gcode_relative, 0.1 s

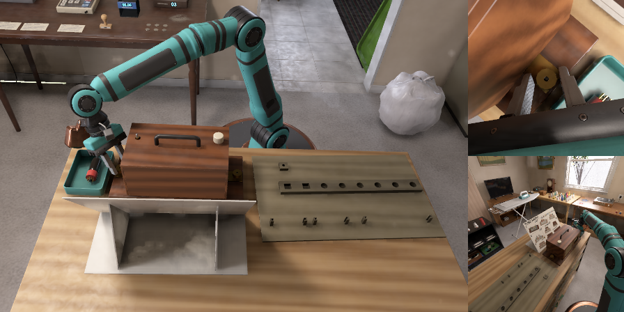R 494 -580 48, 31 32 -89, 72 -69 1, 37. Camera 1328 -368 954, -68 11 -72, 11 99 5

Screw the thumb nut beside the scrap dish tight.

G91 G1 X0.1 Y-0.8 Z-0.3 A0.0 B0.0 C12.5 S41.8
